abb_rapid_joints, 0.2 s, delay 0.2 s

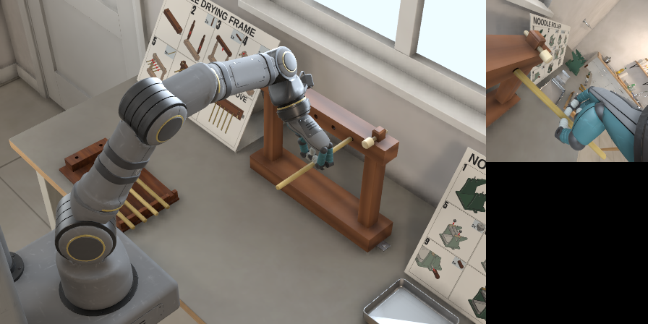R joints 34 26 38 89 126 -80 -72, 498 -139 253, -1 0 -100, -4 -100 0, 1, tips 15 28 90, 16 46 91, 5 37 55. Torso joints 550. Base. Camera -356 -891 1280, 49 56 -67, 74 -67 -2
MoveAbsJ [34.0,26.5,38.2,88.8,126.2,-80.3,-71.5], vmax, fine, tool0;
g_MoveTo 0.7;
Set_thumb [14.9,28.0,89.9];
Set_index [16.1,46.0,91.3];
Set_middle [5.2,36.7,54.9];
Set_torso [550.4];
Set_base [0.0,0.0,0.0];

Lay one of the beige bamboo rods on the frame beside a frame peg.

MoveAbsJ [33.1,28.0,37.9,86.8,125.6,-80.9,-71.7], vmax, fine, tool0;
g_MoveTo 0.0;
Set_thumb [15.4,31.4,88.5];
Set_index [16.5,42.8,89.8];
Set_middle [5.2,36.7,54.8];
Set_base [0.0,-0.1,0.0];
